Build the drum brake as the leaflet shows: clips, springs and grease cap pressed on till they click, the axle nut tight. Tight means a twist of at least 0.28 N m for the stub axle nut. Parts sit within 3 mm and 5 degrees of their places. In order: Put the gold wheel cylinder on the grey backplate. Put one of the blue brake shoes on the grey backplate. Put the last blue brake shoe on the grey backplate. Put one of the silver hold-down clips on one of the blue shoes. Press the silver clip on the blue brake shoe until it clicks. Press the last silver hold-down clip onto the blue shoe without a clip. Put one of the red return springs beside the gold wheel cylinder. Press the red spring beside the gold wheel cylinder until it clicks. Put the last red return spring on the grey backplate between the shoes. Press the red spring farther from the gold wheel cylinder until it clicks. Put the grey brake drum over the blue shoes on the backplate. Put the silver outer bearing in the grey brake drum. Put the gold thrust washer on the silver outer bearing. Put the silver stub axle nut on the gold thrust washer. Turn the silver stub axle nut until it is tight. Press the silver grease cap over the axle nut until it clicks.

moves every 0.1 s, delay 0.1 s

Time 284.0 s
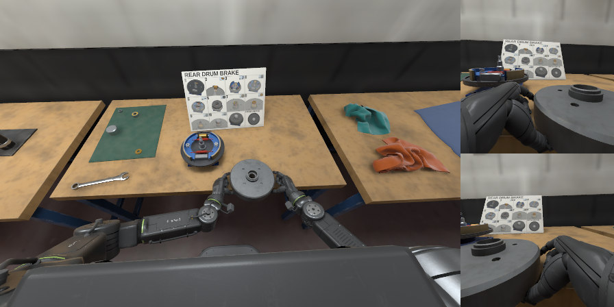C555 R546656324434563540526469591046t510500604i512580605m505537563r492534556l482533550e599608223 L502656323563563544532531410048t509502604i513418605m505464563r492466555l483467550e414613262 E497554

R495498499492498506500i502487502 L505497500492501494500i502515502
R496498499490498507500t514506501 L505496500490501492500
R496497499488498508500 L505496500489501491500t515491501i502515502e497495508
R496497499487499508500 L505496501488501490500i502516501
R496497499486499508500t513505501i503486501 L505496501488501490500
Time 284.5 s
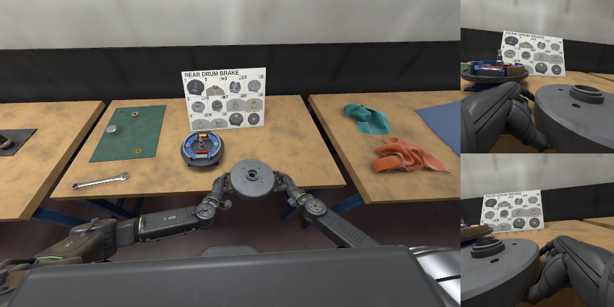C555 R546655325429562534526478594045t510500604i512580605m505537563r492534556l482533550e605603230 L502656323568562538533521408046t510500604i513419605m505464563r492466555l483467550e412612263 E497554

R495498499486500508500t513504501 L505496501487500490500t514492501
R495498499486500508500 L505497500487500491500
R495498499487500507500 L505497500488500492500t513492501i502515502
R495497499488500506500t513504500 L505497500489500493500
R495497498490500505500 L505496500491500494500
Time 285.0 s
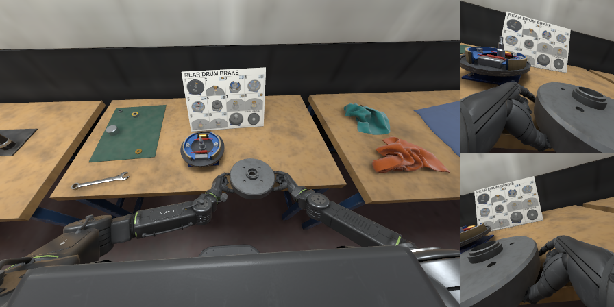C555 R546655325423559525528497596045t510500605i513580605m505537563r492534556l482533550e613595240 L502655323575559529534503406045t510499604i513420605m505464563r492466555l483467550e410610264 E497554

R495498498492500504500 L505497500493500495500
R495498498t512502500 L505497500495500497500t512494501
R495498498496499502500 Li502516501
hold
hold
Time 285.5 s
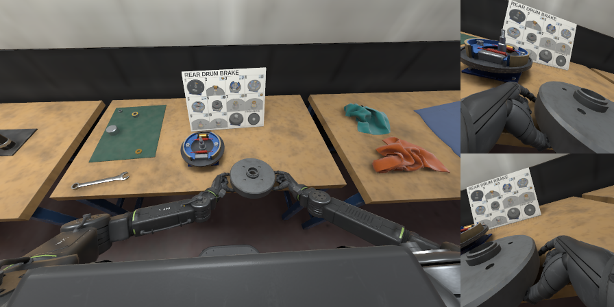C555 R546654325421558521529506595044t510502604i513579605m505537563r492534556l482533550e615592244 L502654323578557526535494407045t510499604i513420605m505464563r492466555l483467550e409609265 E497554

Lt511493501
Rt511501500i501487501
hold
Lt511493501
Rt510501501
Lt510493501
R495498498498499501500 Lt510494501
R494497498496499501500 L505498499495501498500
R495497499493499502500e506486521 L505498500493501497500i501515501
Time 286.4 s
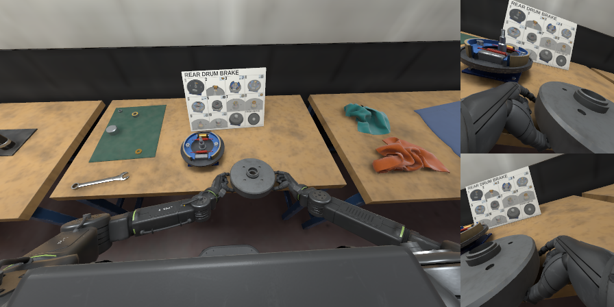C555 R546654325421558520529507595044t509501604i513579605m505537563r492534556l482533550e616591244 L502654323578558525535494407045t509499604i513421605m505464563r492466555l483467550e409609265 E497554

R495497499490500503500e508480527 L505498500490500496500
R496497499487500504500t511501500e508477530 L505497500488500494500
R497496498486500505500e508476529 L503496500487499494500t510495500
R498494498487500505500t510499500i502493501l501500501e507476527 L503495498487500493500t509497500i502506500l499500501
R498494497488500505500t509498500i501496501e505479523 L502495498489500494500t508500500i502501500
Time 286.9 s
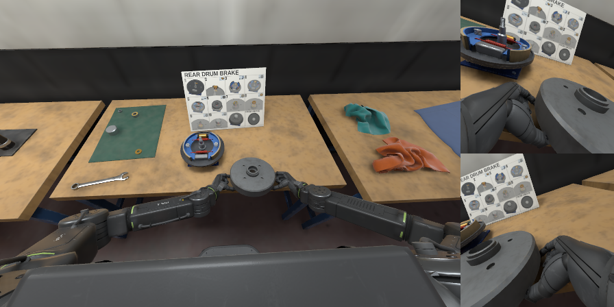C555 R545654324418556512529521593037t510504604i513571606m505537563r492534556l482533550e618585252 L503654323581556518535479409033t510493604i513432606m505464563r492466555l483467550e408607267 E497554

R498494498490499504500t509497500i501499501e503482520 L502495499491501495500t508503500i501497500
R498495499492497504500t509496500i501501500e502485517 L502495499493502495500t508505500i501495500
R498496499495496503500t509495500i501503500e501489514 L502495500495504496500t508507500i501494500
R497496499497495502500t508495500i500504500 L502496500497504497500t508507500i501493500
R497497499499496502500t508495499i500504499 L501497500498504498500t508507500i500494499
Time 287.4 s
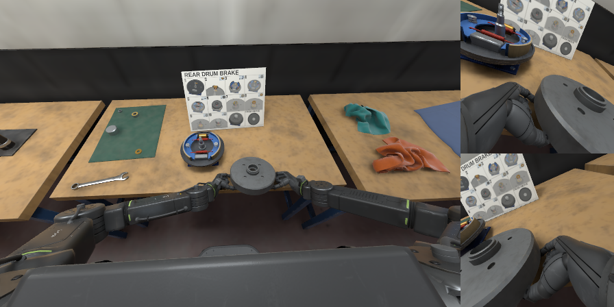C555 R545653324415552504524533591039t510503604i513573607m505537563r492534556l483533550e619579259 L504653323585552510530467410037t510495604i514427606m505464563r492466555l482467550e406604270 E497554

R496497500499497501500t508495500i500504499 L501497500499504499500t508507500i500495499
R497497499499498501500 Lt508506500i500496499
Rt508497500i501501500 L501497499i500498500
L501497499
R497498499t502501500 Li501502501
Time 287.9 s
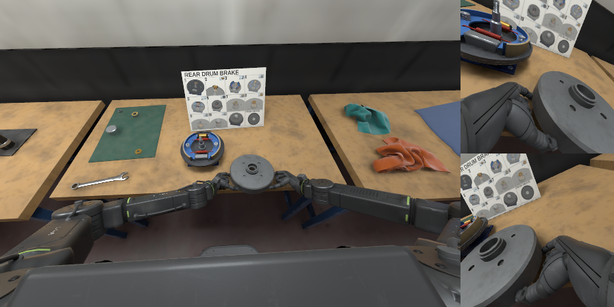C555 R545653324414551501521534592049t517497604i511581605m505537563r492534556l483533550e620578260 L504653323586551506526466410050t515504604i512418604m505464563r492466555l482467550e406603271 E497554

R496498499501499500500 Lt502499500
Rt500502500i504497501 Lt501498500i501503501
Rt499503500 Lt500497500i501504501
Rt498503500i504496501 Lt500496500i502504501
Rt498503500 Lt500496501
Ri505495502 Lt500496501i502505502
R497498499501498500500t499502501
R497498499501497500500 Li502506502
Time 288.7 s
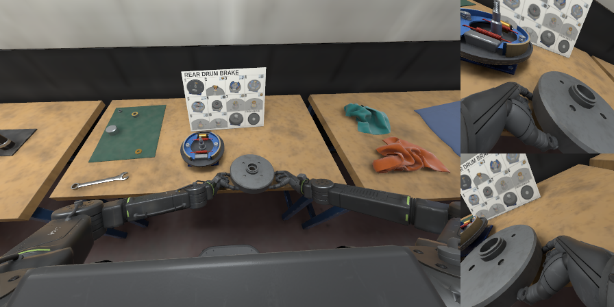C555 R545653324414551501521535591047t515500604i511581605m505537563r492534556l483533550e620578260 L504653323586551506527465410049t514502604i512418605m505464563r492466555l482467550e406603271 E497554

R497497499501496500500t500502501i505494502 L502498499501501500500
R497497499501494500500t500502500 L501497499501502499500t501496501i502507501
R498496500501492500500t499500500 L501497499501503499500t501495501
R498495499501490500500t499499500 L501496499501504500500
R498495500501489500500t499498500i505493501 L501496498501504500500i503507501
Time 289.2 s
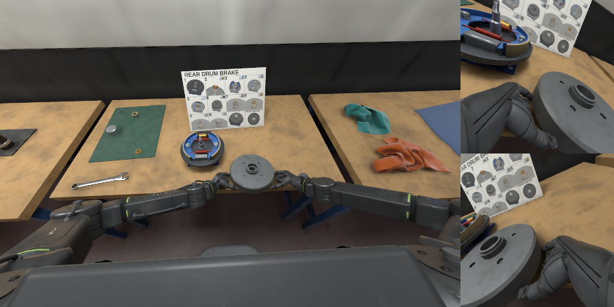C555 R546653323414551496516535592045t514501605i512581605m505537563r492534556l483533550e620576261 L503653323586551505525465410048t514501605i512419605m505464563r492466555l482467550e405602271 E497554

R499494500501489500500e499497506 L501495498501504500500i503508501
R499494499502489500500t499499500e499499504 L501495498501504500500
R499494499502490500500i506492502 Li504509502
R499494499502491500500i506491502 L501494497501503500500i505509502
Ri507490502 Lt501499499
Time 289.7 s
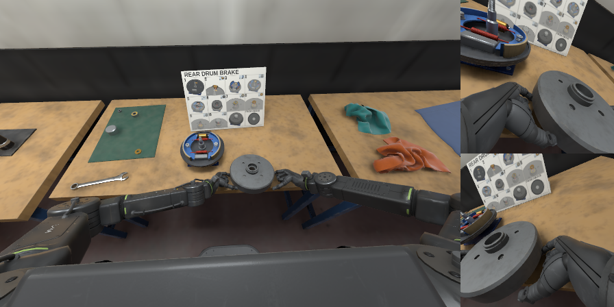C555 R547652323416551484504535593048t513499605i511582604m505537563r492534556l483533550e620574263 L503652322586551501522465409045t514499605i511418604m505464563r492466555l482467550e404601272 E497554

R497494500502495500500 Lt501500499i505510502
Ri507490502 L501495499i506511502
L501495499502502500500t501501500
Ri507491502 Lt499502500
Lt498502500i507511502
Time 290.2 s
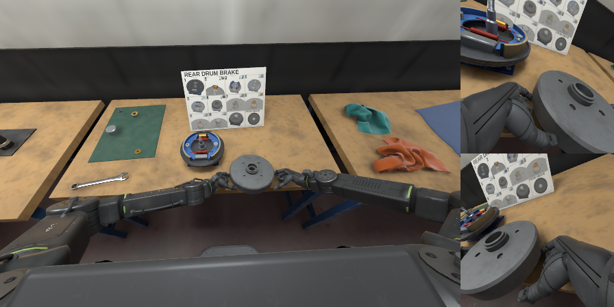C555 R547652323416551481500536593047t513499605i512579605m505537563r492534556l483533550e619574264 L503652322586551500521464409045t515499604i511420605m505464563r492466555l482467550e404600272 E497554

Ri507492502
hold
Ri508492502 Lt499500500i508510502
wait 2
Ri507492501 Li507510502
Re499507495
R495495498502498501500e499510491 Li507511502
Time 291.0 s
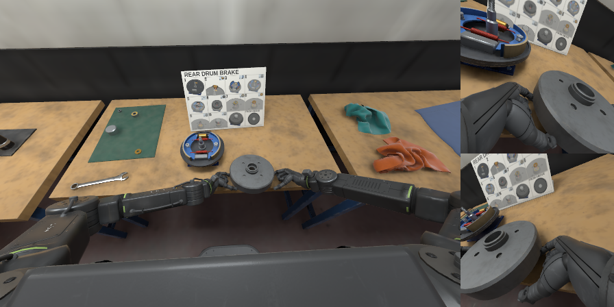C555 R547652323416552481501536593046t513499605i513579606m505537563r492534556l483533550e619574264 L502652322586551500521464409046t513501604i512420605m505464563r492466555l482467550e404600273 E497554

Re499513487
Re498516486
R495495499e497519484
Re495522482
Ri507493501e494524480
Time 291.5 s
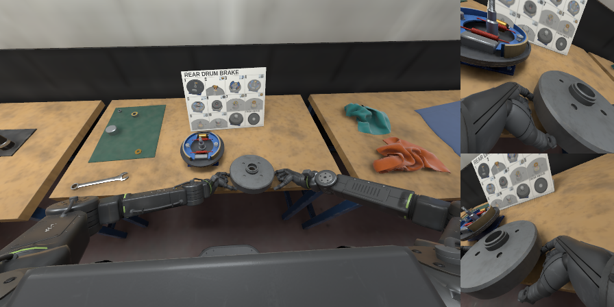C555 R547652323416551480500536593046t513499605i513579605m505537563r492534556l483533550e619579259 L502653322586551500521464409046t513501604i513421605m505464563r492466555l482467550e404600273 E497554

R495495499e492526478
Re489530476
R495495499e485534473
Re482535474
Li507510502
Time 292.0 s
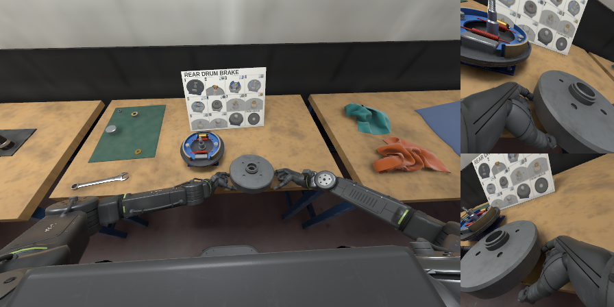C555 R547652323416551480500536593047t513499605i513580605m505537563r492534556l483533550e616589250 L502653322586552500522464409046t513501604i513421605m505464563r492466555l482467550e404600273 E497554

hold
hold
R496495499
R496495499
Li506511501
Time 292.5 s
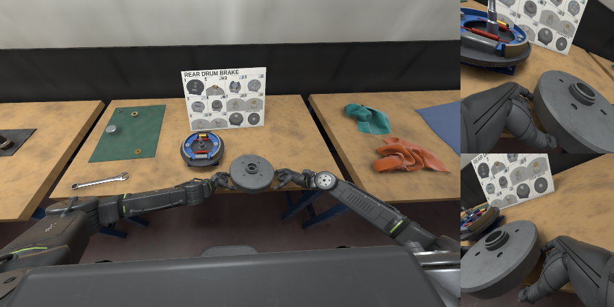C555 R547652323416551481500536593047t513499605i513580605m505537563r492534556l483533550e613594246 L502653322586551500522464409046t513501604i513420606m505464563r492466555l482467550e404600273 E497554

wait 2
R495495498502500501500
R494495498502502501500i506492502 L504494498502501499500i506509501
R493495498503505500500 L504494498502499499500
R493494498503508500500 L505494498502498499500i506508501
R492494498503511500500 L505495498503497499500i506508502e505503500
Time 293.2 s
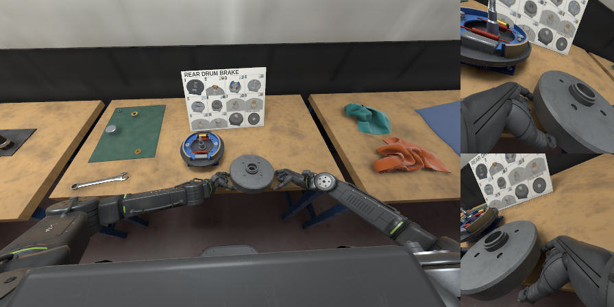C555 R547652323416551483503536593047t513499605i513580605m505537563r492534556l483533550e614594245 L502653322586551501522464409046t513501604i513421605m505464563r492466555l482467550e404600272 E497554

R491495498502513501500e498504490 L505495498503497500500e505504500
R489495498502514501500 L505495498503496500500
R489494499503514501500 L505494498502496500500
R489493499503514500500 L505494498502496499500i506511502
R491494499503512500500i506489502 L504494499502497499500
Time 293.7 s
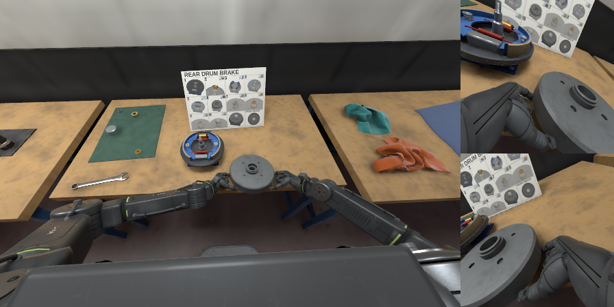C555 R545653323414551499521536591048t513499605i513581605m505537563r492534556l483533550e613595240 L503653322586551507528465411047t512501604i513419605m505464563r492466555l482467550e405602271 E497554

R492494499503510500500 L504495499502498499500
Lt502499501i506512502
R495495500503504500500t503502500i506487502 Lt503499501
R495495500i506486502 Li505513502
Rt505503500 Lt504498501
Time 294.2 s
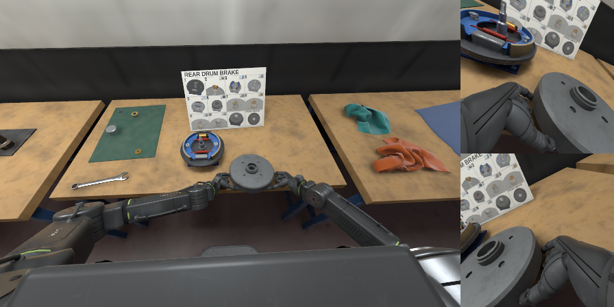C555 R544652323415552510532536588050t509497604i513582605m505537563r492534556l483533550e607602233 L503653323586551510532464412049t510502604i513419605m505464563r492466555l482467550e406604270 E497554

Rt506504501i506486502 Li505514502
Rt507504501i506486502 Lt505498501
Ri505485502 Lt505497500
Rt507505501i505487502 Li505515501
Rt504508501i501491501 L505495498502500500500
R496496499502501500500t503508501i500494500 L504495498502499500500t505497500
R496497500502503500500 L504496498502498500500
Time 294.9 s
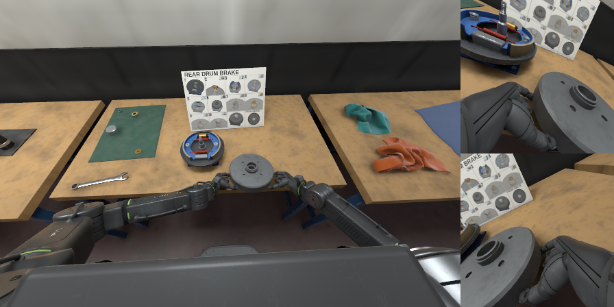C555 R544652324415552511533535587047t510499604i512581605m505537563r492534556l483533550e607602233 L503653323585551511532464412047t512501604i513421605m505464563r492466555l482467550e406604270 E497554

R497497500502504500500t504506501i502493501 L503496498502497500500
Ri503491501
L503496499i504512502
L503496499t503499501i504511502
Ri503490501
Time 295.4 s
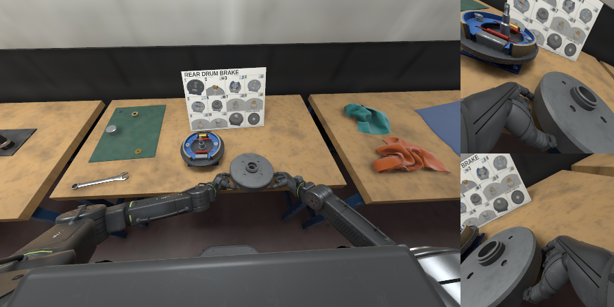C555 R544652324415551514536535587042t507504604i509581604m505537563r492534556l483533550e605604231 L504653323585551514536465413045t513500604i514422605m505464563r492466555l482467550e407605269 E497554

Ri503490502 Li504511501
Rt506498501 Li504510501
hold
Rt506498500i503491501 Lt502499500i503509501
Rt506497500i503492501
Rt505499500i503496501 Li503509501
Rt505516501i504479501m500500498r500500498l500500499
Rt505526499i505470499m500500497l500500498 Li504508501
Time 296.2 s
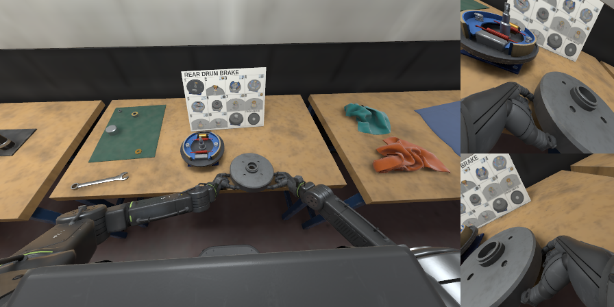C555 R544652324416551515536535586047t508500604i509581604m505537563r492534556l483533550e605604231 L504653323585551514536465414045t513500605i513422606m505464563r492466555l482467550e407605269 E497554

Rt505522500i504473500
R496495500501498501500t504508500i503487501m500499500 L502494499501502499500t501500500
R496495500500497502500t502490501i502505501m500500502r500500501l500500501 L502494499499503498500t498501500
R497495500499495503500t502482500i502511500 L501494499498504497500
R499494501498494503500t501483500i503509500 L501494499497505497500
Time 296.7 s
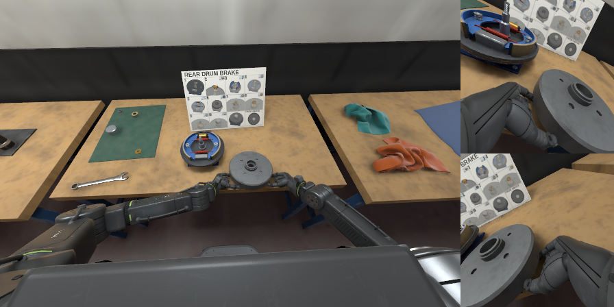C555 R544653324415551513535537586031t512512605i510575605m505536561r492534554l482533549e605603232 L504652323586550513534463414046t514500605i512420605m505464563r492466555l482467550e407605269 E497554

R499494501497492504500t500491499i504503500r500500501 L499494500496506496500
R501495501496491504500 L498492501494507496500
R502495501494489505500i506497502 L498492501492507495500i505510502
R502494502492489506500i506496502e513480529 L499490502490505495500
R501493503489492506500i506495502e508486525 L500490503488503495500
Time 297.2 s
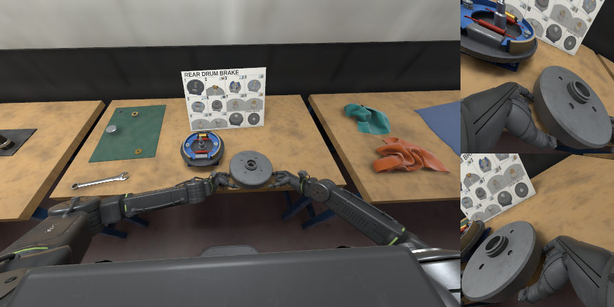C555 R544651324411546500523544587048t513499604i510584604m505537562r492534556l482533550e612597241 L503651323589546502526453416046t513501605i512420605m505464563r492466555l482467550e405601273 E497554

R499492504485496505500i506493502 L501489504486501495500
R497491504482499504500i506492502 L501489504484499495500e500478523
R496490504481501504500i506491502 L502490504484496495500e501481520
R495491504482506504500i505490502 L503491503484493495500
R495491504484510503500i505489502 L504491503486490496500
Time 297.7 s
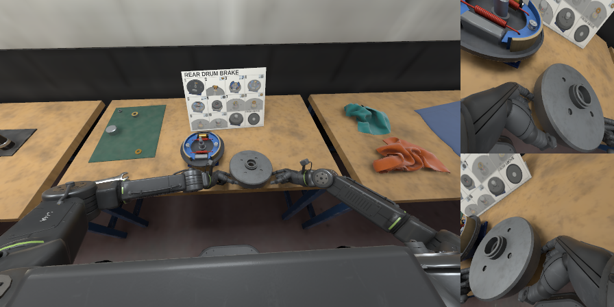C555 R545650325408538487517565574049t512499604i512585604m505537562r492534556l482533550e614593248 L503649324592540494525433430047t513501605i513420605m505464563r492466555l482467550e404593280 E497554

R493492503488514502500i505488502 L505492502491487498500
R493493502492516501500i505486503 L505493500495485499500i504511501e509518490
R493495500496516500500 L506495500498484500500e511525483
R493495500498516499500i504484503 L505495500500484501500e513528481
R493496500501514498500 L505496499502487502500i503513502e513525482
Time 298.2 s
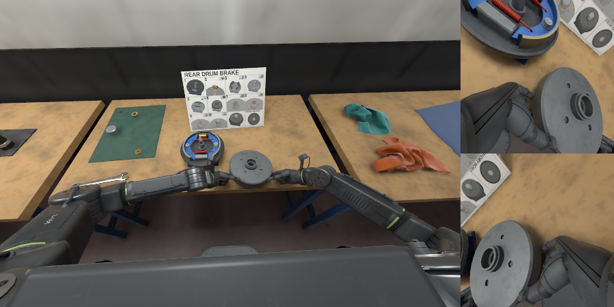C555 R544649326407535500529576558049t512499604i513584604m505537562r492534556l482533550e614592250 L504648326592538508535425444047t513501605i514418605m505464563r492466555l482467550e406596279 E497554

R493496500502511498500i503483502 L504496499503490502500e512522485
R494496499505507498500i503483502 L504497498505493503500i502514502e511517487
R494496498507504497500i503483502 L503497498506496503500e509514489
R495497498508502497500i503483502 L503497497507498503500i502515502
R495496498507501497500 L503497497506500503500i502516502e507511491
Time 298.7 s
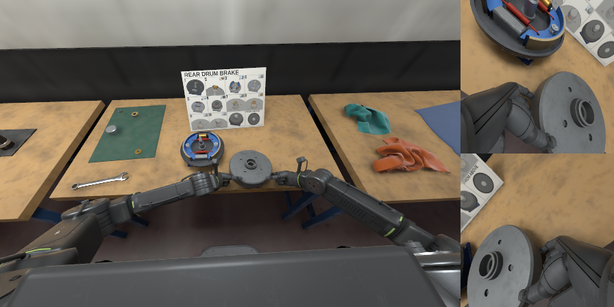C555 R542649327409539513539573556047t512499604i514581605m505537562r492534556l482533550e613594246 L505649326589541520545428447048t513501605i514418605m505464563r492466555l482467550e410605272 E497554

R496496498i502483501 L502496498505500502500
Li502516502
Li502516501
Ri503484501 Lt498499500
Li503516501
Lt498498500
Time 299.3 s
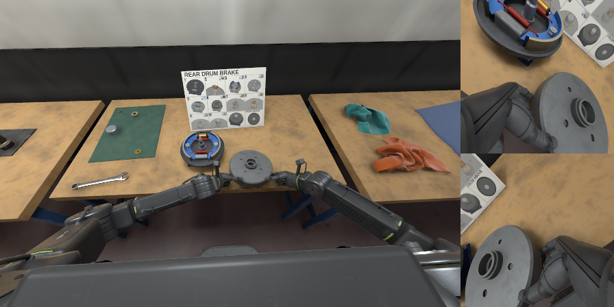C555 R542649326410540516541570558046t513499604i513579605m505537562r492534556l482533550e612595245 L505649326588542522547431444048t514502604i512421605m505464563r492466555l482467550e411607270 E497554

hold
Lt497497500
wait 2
R497497499i503485501 L501497498
R497499499i503485502 L500499498t497497500i504515502e503503497
R498501499i503486502 L500501498e504505494
R499502499 L499502498t497496500i504515502e504506492
R499502500 L499502498e503505493
R499501500 L498501498
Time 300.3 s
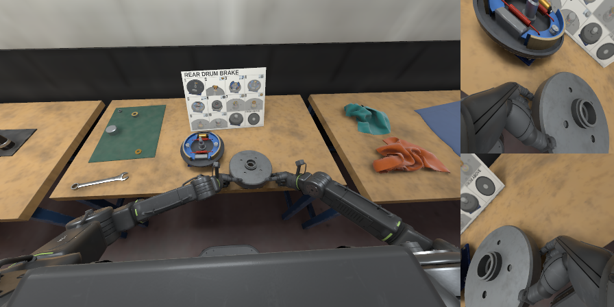C555 R543650327410540516541570559045t513499604i513577606m505537562r492534556l482533550e612596245 L505650326588542522547431444047t512502604i513421606m505464563r492466555l482467550e412609268 E497554

R500501500i502489500 L498501498
R501500499i502491500 L497500499
R502499499i501493500 L496499499t497495501i501512501
R503498499i501495500 L496498498t497494501i500510500
R504497499i500497500 L495498498t497493501i500508500
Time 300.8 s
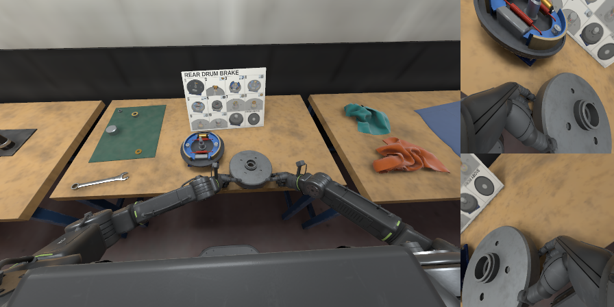C555 R544652327410540516541570559044t513498604i514573606m505537562r492534556l482533550e612596245 L504651326588542522547432444047t513504604i515425606m505464563r492466555l482467550e412610266 E497554

R504497499i500498500 L495497498t497493501i500507500
R505496499i500500501 L494497499i501505500
R505496499i500501500 L494496499t499495500i501504500
R506496500i500502500 L493496499t500497500i502503500
R507496500i500502499 L492495499t501501500
